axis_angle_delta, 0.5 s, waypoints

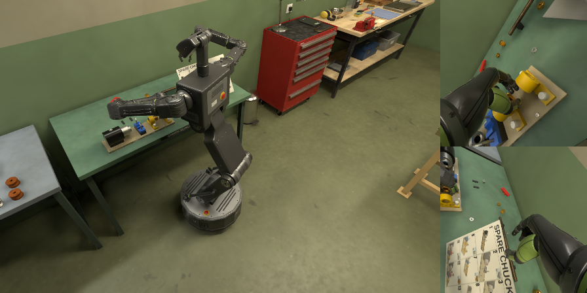R 402 -318 1155, 1 0 -100, 87 50 1, 23, tips 15 21 124, 15 73 125, 6 43 74, -10 40 66, -21 39 59. L 381 45 910, 9 15 -98, -85 52 0, 18, tips 15 -30 124, 24 -63 125, 6 -63 124, -10 -40 65, -21 -39 59. Base. Camera -697 975 1980, 37 -60 -71, -85 -53 0

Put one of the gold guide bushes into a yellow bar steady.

right position: 0.0 0.0 0.0; gripper: 2.3; thumb: 0.0 0.0 0.0; index: 0.0 0.0 0.0; middle: 0.0 0.0 0.0; ring: 0.0 0.0 0.0; little: 0.1 0.0 0.0
left position: 1.0 2.6 0.1; rotation: 0.07 -0.60 -0.79 0.7; gripper: 1.9; thumb: 0.0 0.1 0.1; index: 0.0 -0.1 0.1; middle: 0.0 -0.1 0.0; ring: 0.0 0.0 0.1; little: 0.0 0.0 0.0
base: 0.0 0.0 0.0
